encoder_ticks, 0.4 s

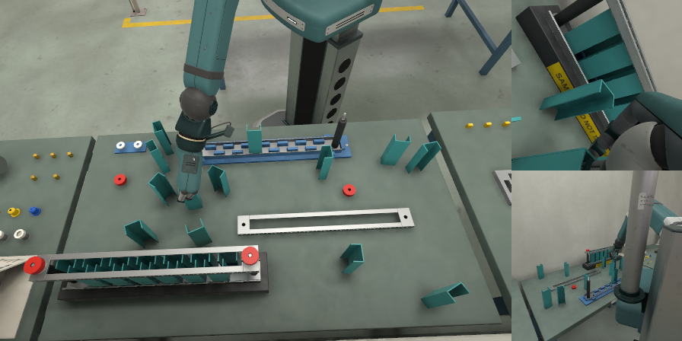R joints -30 55 85 -3 -34, 660 336 114, 32 -21 -92, 55 83 0, 0, tips 16 40 124, 17 54 126, 6 44 72. Torso joints 736. Base. Camera 676 716 773, -26 -43 -86, -82 57 -4
1709,2679,3012,2017,1658,0,16,40,124,17,54,126,6,44,72,736,0,0,2048

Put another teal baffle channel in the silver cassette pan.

1710,2591,3033,2084,1658,0,16,44,124,17,50,125,6,44,69,736,0,0,2048
